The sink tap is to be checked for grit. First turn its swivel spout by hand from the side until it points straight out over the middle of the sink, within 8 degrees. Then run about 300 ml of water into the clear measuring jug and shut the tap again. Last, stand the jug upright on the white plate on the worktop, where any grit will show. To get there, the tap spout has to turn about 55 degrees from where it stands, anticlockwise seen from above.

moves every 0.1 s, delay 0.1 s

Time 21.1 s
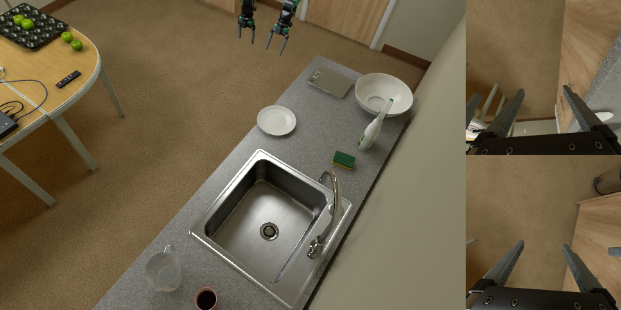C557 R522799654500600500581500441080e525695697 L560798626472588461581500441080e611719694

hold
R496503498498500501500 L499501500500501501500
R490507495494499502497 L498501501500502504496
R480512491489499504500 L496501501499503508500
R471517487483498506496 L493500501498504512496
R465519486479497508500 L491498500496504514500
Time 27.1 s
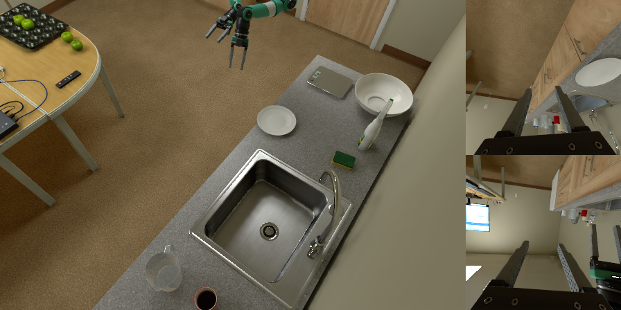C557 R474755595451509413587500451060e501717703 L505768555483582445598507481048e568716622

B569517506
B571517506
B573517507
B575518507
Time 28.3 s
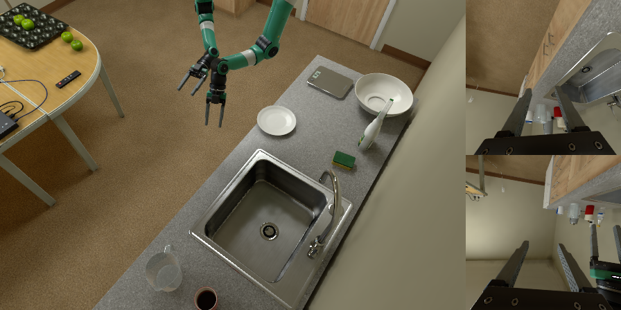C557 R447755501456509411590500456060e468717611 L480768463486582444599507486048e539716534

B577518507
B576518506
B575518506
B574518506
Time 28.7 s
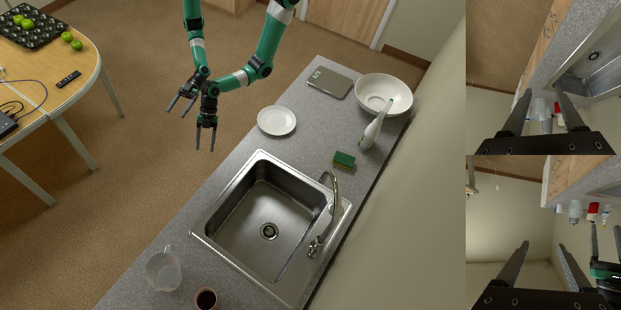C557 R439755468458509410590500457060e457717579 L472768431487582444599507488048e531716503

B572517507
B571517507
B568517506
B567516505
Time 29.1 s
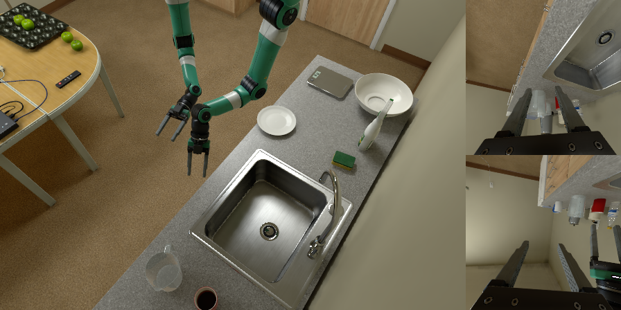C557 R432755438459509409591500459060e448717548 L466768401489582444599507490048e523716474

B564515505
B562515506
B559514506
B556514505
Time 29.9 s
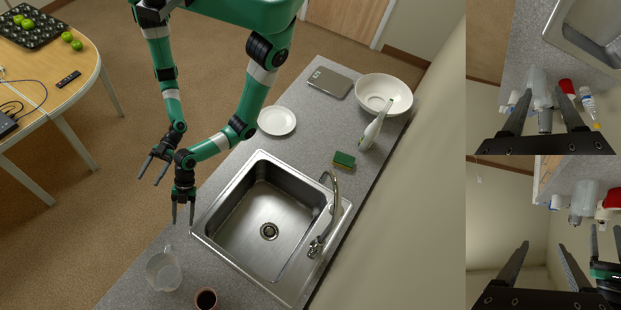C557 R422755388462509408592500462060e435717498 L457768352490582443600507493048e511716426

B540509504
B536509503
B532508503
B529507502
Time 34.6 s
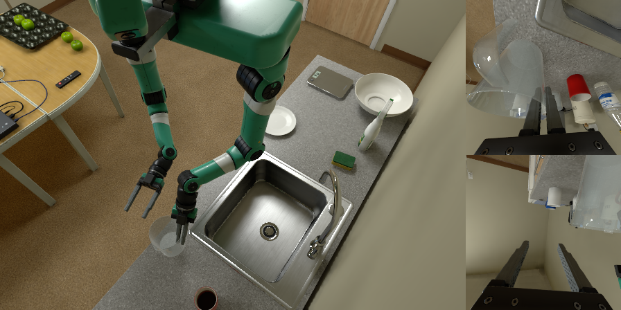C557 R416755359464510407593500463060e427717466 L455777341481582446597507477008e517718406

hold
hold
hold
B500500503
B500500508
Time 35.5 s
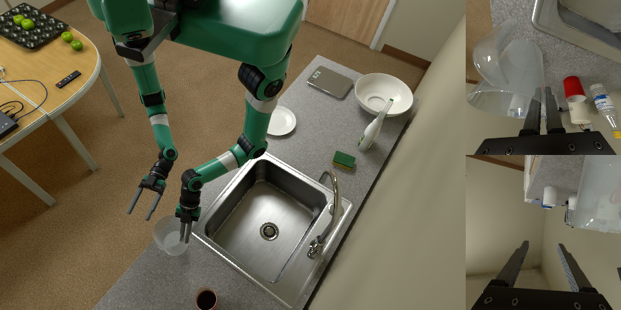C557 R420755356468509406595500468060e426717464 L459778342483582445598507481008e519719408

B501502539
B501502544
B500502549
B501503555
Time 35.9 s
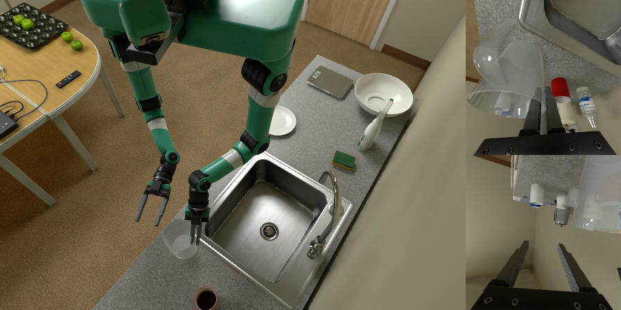C557 R429755349479509403598500479060e423717458 L470778340490582443599507492008e522719412

B501503560
B501504564
B501504568
B501504572
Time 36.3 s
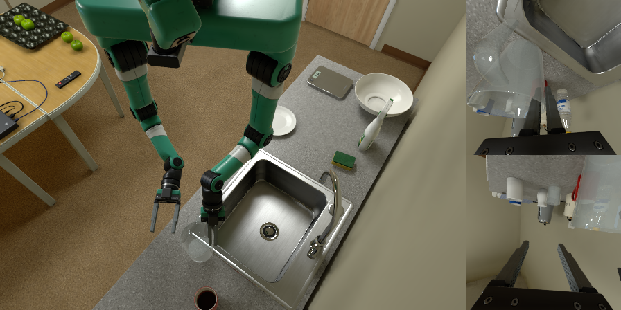C557 R445755342496509401600500496060e420717448 L487778339500582443599507510008e525719419

B501503576
B501504580
B501504582
B501505584
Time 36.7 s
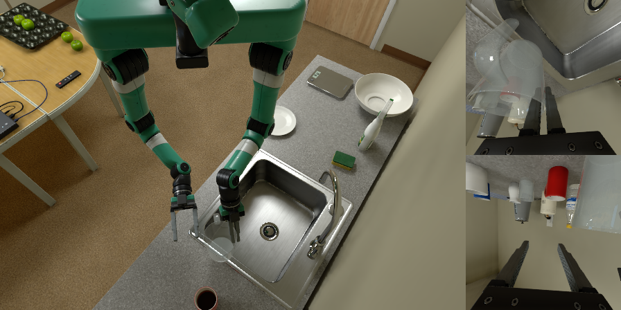C557 R467755336518509402598500518060e419717434 L508778343512582444595507531008e527719429

B501504586
B501505589
B501505590
B501505590
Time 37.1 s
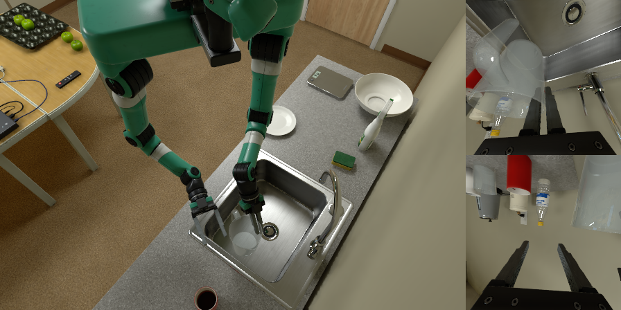C557 R492755336542509410591500542060e421717419 L530778352526582449584507554008e528719441

B501504590
B501504590
B502505590
B502505589
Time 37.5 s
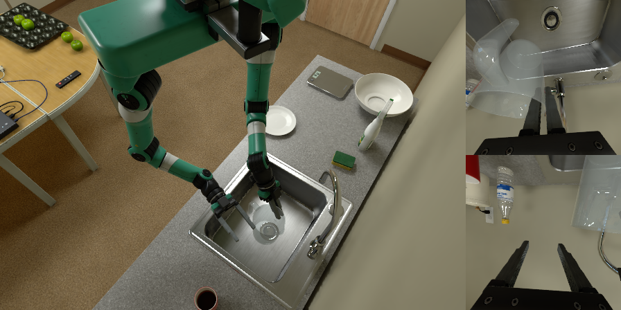C557 R517755342564509423577500564060e427717404 L550778368538582457567507573008e524719453

B501505588
B501504586
B501504583
B501504580
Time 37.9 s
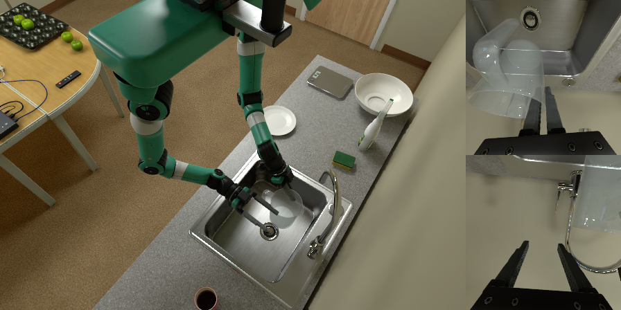C557 R539755354581509442559500581060e437717392 L564778387548582468547507588008e519719463

B501504577
B501504574
B501504571
B501503566
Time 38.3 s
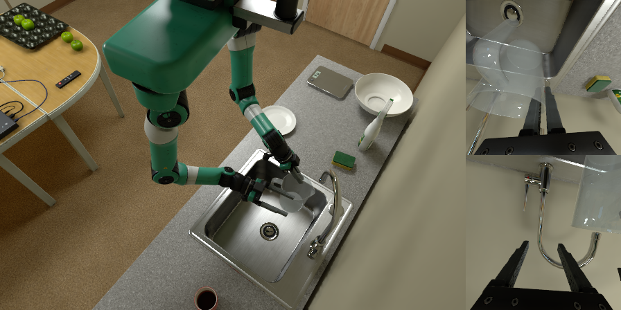C557 R555755368591509461540500592060e447717383 L573778406554582479527507596008e512719471

B501503562
B501503557
B501503552
B501502546
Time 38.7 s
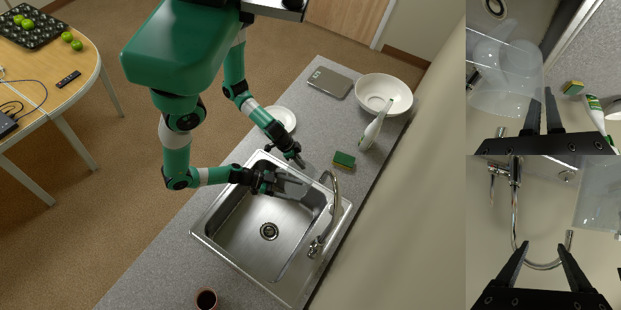C557 R566755382597509477523500597060e457717378 L577778423556582489510507599008e505719476

B500502541
B500502536
B500502530
B501501523
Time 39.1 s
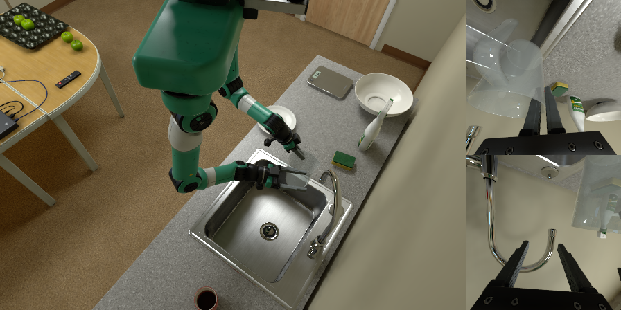C557 R571755392599510488512500599060e465717375 L577778434557582495498507600008e500719478

B501501517
B500500511
hold
hold
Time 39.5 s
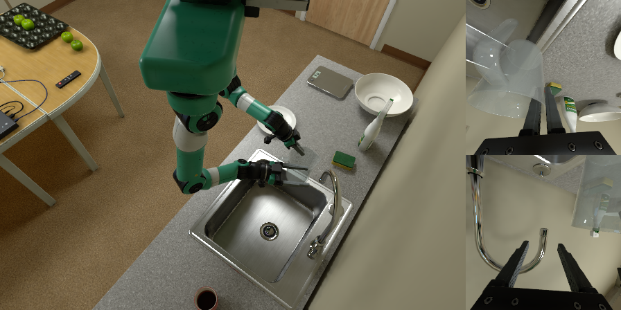C557 R573755396599509493507500600060e468717374 L577778438557582498494507600008e497719479

hold
hold
R508499500500500500503
R516498501500499500492
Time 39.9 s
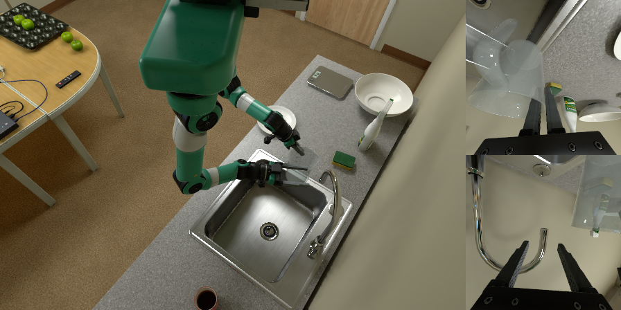C557 R573755396599510493507500600060e468717374 L577778438557582498494507600008e497719479

R528498500
R536500499500499500486
R540503498
R541504497500500501481
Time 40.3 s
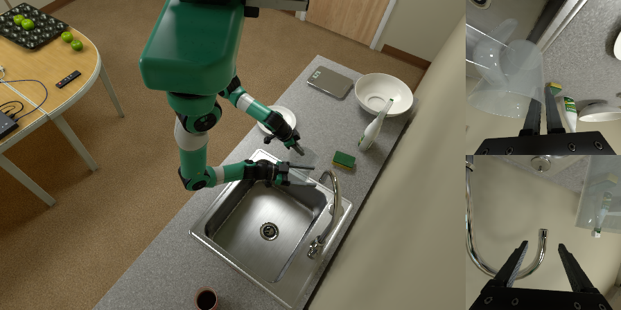C557 R581755396599509494506500600063e471718378 L577778438558582498494507600008e497719479

R536504498
R529503498
R519502498
hold
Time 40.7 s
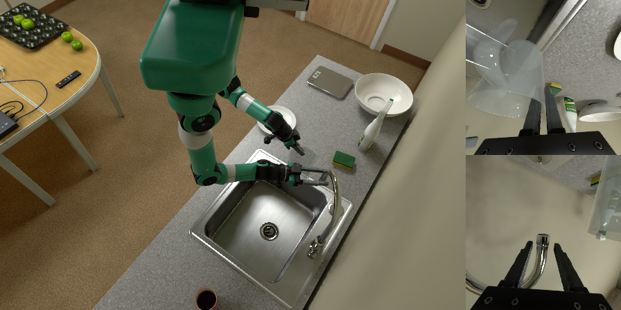C557 R592756396599510494506500600044e481719382 L577778438558582498494507600008e497719479

R504501499
R501500500500500500475
hold
hold
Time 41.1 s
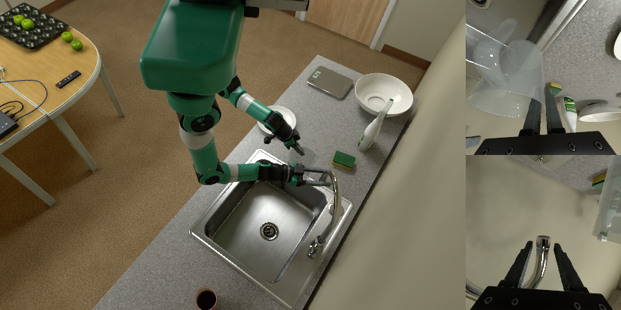C557 R594756395599510494506500600039e483719383 L577778438557582498494507600008e497719479

R500500500
hold
hold
R500500501500500500495
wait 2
R491500502500497500500
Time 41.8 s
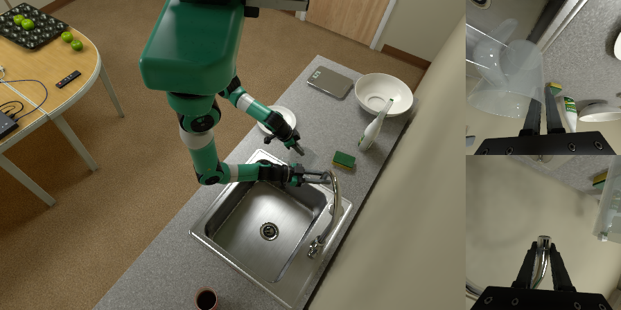C557 R594756395599510494506500600023e483719383 L577778438557582498494507600008e497719479

R482500503500494500500
R472500502500491499500
R467500500500490499500
R468500499500491499500
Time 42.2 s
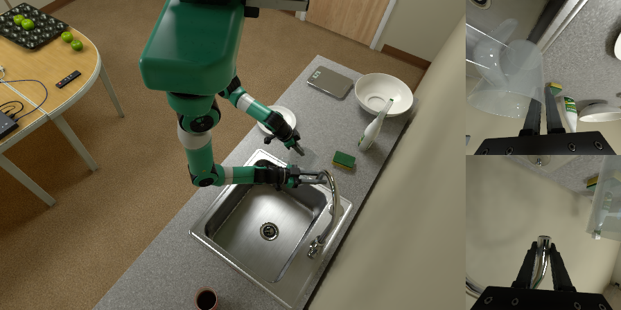C557 R589756395600510500500500600023e478719381 L577778438557582498494507600008e497719479

R471500497500492500500
R475500496500493500500
R477500496500494500500
R479500495500494500500
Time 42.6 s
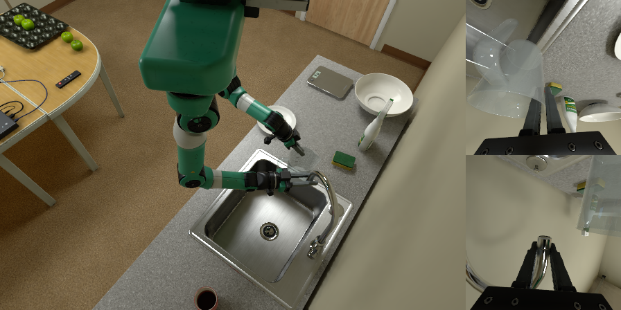C557 R580756394599509510490500600023e469718380 L577778437557582498494507600008e497719479

R480500494500495500500
R481499494499495500500
R480500493500495500500
R480500492500494500500
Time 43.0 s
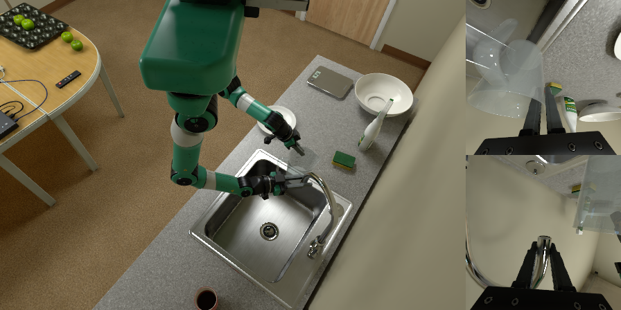C557 R574756393598509516484500599023e464717381 L577778438557582498494507600008e497719479

R479499490500494499500
R477499487500493500500
R475499485499492500500
R474500482499491500500
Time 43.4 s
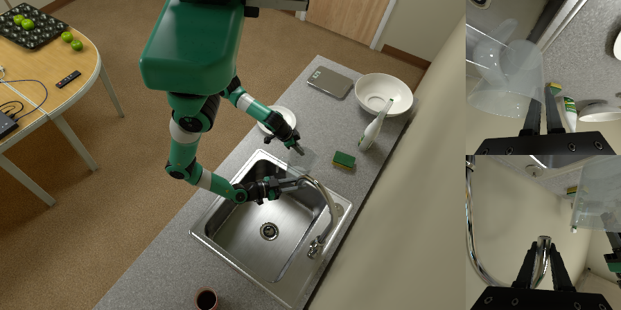C557 R568756390597509523477500597023e460716387 L577778438557582498494507600008e497719479

R473500479500491500500
R473500477500491500500
R475500475500491500500
R479500477500492500500
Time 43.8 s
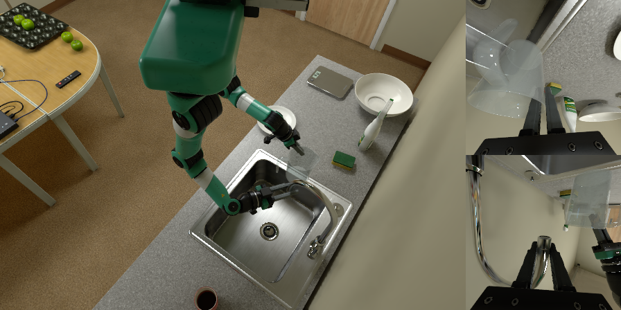C557 R560756385593509535465500594023e465716396 L577778438558582498494507600008e497719479

R484500480500494500533
R490500485
hold
hold
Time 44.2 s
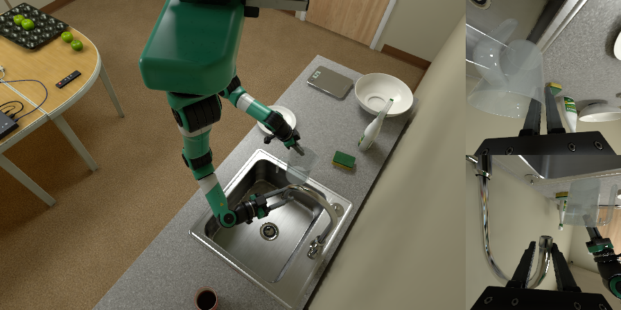C557 R555756379591509541459500591039e473717396 L577778438557582498494507600008e497719479

hold
hold
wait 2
R493499497
R485499493
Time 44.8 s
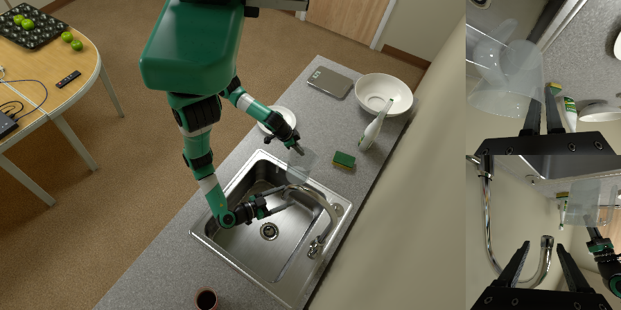C557 R554756379591509541459500591056e473717396 L577778438557582498494507600008e497719479

R472498486
R464498479499500502496
R468502467497501507500
R479508455494502513492
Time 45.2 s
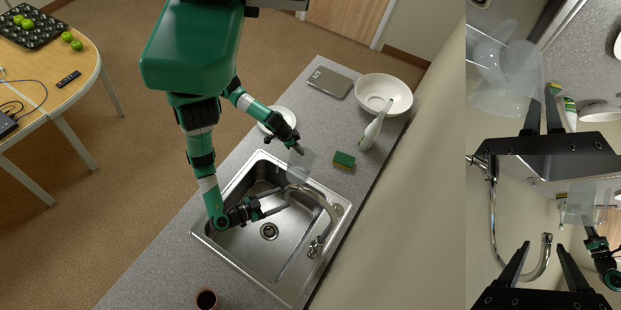C557 R548756375591509540459500591056e476717397 L577778438557582498494507600008e497719479

R494515447492502518500
R505519443491503521496 L499500498
R515520444491503522500 L496501491500503500500
R521519447491504523497 L491503480500506500500
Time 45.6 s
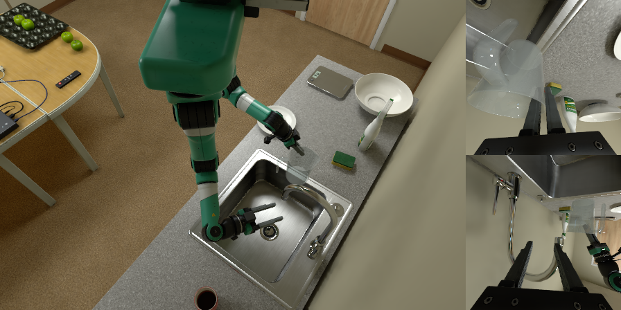C557 R543759361589526538461500592044e479718391 L577778438557582498494507600008e497719479

R528517451491504523500 L484506465500510500500
R533515456490504523497 L478508452500514500500
R539513460490504523500 L474510443499516500500
R543511464491504523500 L472510439499518500500
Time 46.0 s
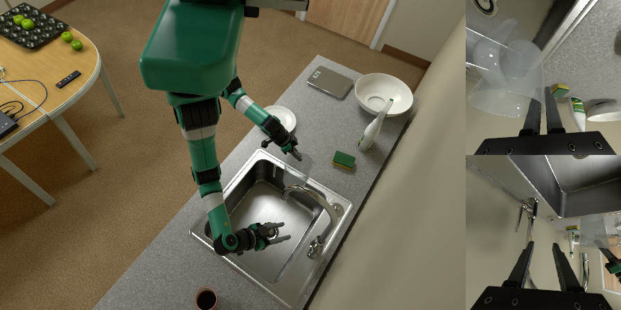C557 R551765346581550532464499593038e481719380 L573779429558582494502506600008e498718478

R547513469491504522500 L472510438499518501500
R549517475493504519496 L472510439499518501500
R547526487494503514500 L472510441499517501500
R543533497496502508496 L474509444499516501500
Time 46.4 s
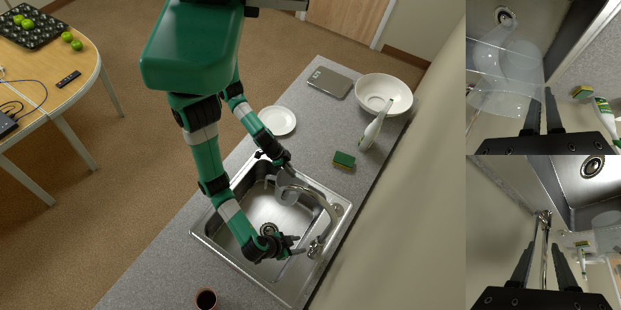C557 R564770336568570524467500595034e489717370 L565782411556581483520506598008e500718472

R536536505498501504500 L477507453499514501500
R530534508 L482506463500511501500
R523528508 L488504476
R516522507 L494502487500504500500
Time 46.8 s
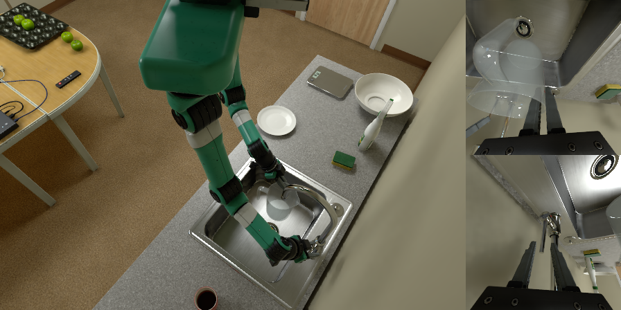C557 R577779335563575521469500595030e498714364 L558785396552582475535507594008e502716464

R510514505
R505508502500500500503
hold
R500501500500500500478
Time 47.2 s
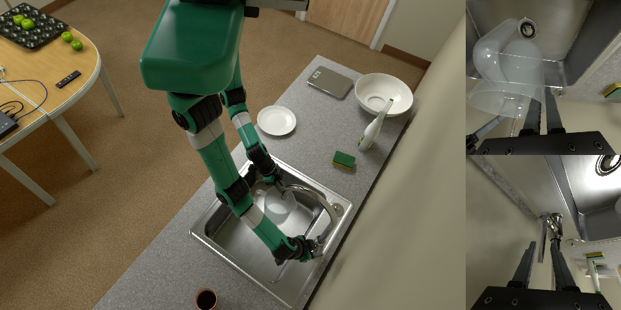C557 R581785337563575520469500595031e502713362 L557785392551582473538507592008e503716462

hold
R500500500
hold
hold
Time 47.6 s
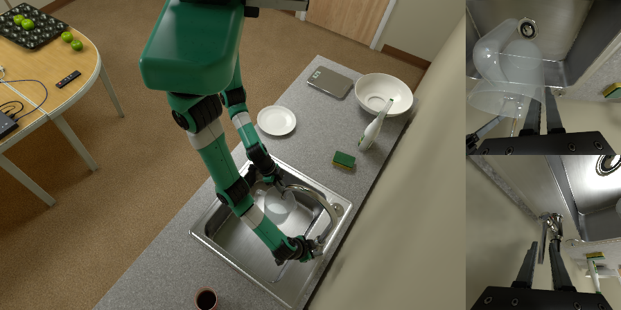C557 R581785337563575520469500595017e502712361 L557785393551582473538507592008e503716462

hold
hold
R501500501499500500497
hold
